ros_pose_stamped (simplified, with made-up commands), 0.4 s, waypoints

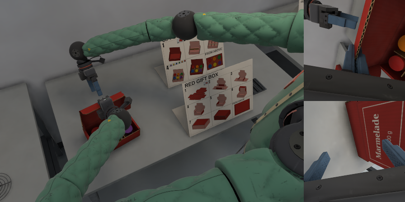R 871 110 166, -54 19 -82, -77 26 57, 110. L 756 182 231, 82 -28 -50, -47 16 -87, 2. Base. Camera 227 562 1076, 34 -50 -80, -80 -60 4
right_pose: {position: {x: 0.8714, y: 0.1099, z: 0.1655}, orientation: {x: 0.555, y: -0.775, z: -0.246, w: 0.175}}
right_gripper: {position: 0.1100}
left_pose: {position: {x: 0.7560, y: 0.1821, z: 0.2314}, orientation: {x: -0.504, y: 0.703, z: -0.407, w: 0.294}}
left_gripper: {position: 0.0024}
base: {forward: 0.0000, left: 0.0000, turn_left: 0.000}

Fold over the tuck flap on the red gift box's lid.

right_pose: {position: {x: 0.8715, y: 0.1099, z: 0.1655}, orientation: {x: 0.555, y: -0.775, z: -0.246, w: 0.175}}
left_pose: {position: {x: 0.7538, y: 0.1836, z: 0.2230}, orientation: {x: -0.454, y: 0.634, z: -0.508, w: 0.366}}
left_gripper: {position: 0.0003}
